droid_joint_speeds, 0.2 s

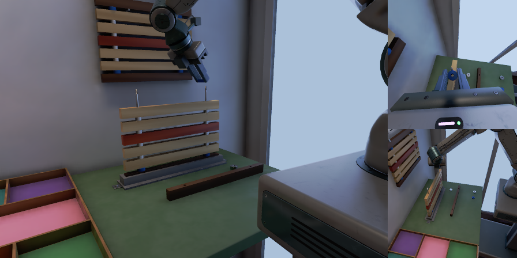R joints -7 34 19 91 -57 72 -61, 628 57 301, 24 -63 -74, -93 -36 0, 23. Torso joints 580. Base. Camera -103 461 315, 87 -45 -21, -46 -89 -1

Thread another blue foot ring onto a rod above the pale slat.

[0.16, 0.03, 0.10, -0.01, -0.09, -0.02, -0.02, 0.83, 0.007, 0.000, 0.000, 0.00]
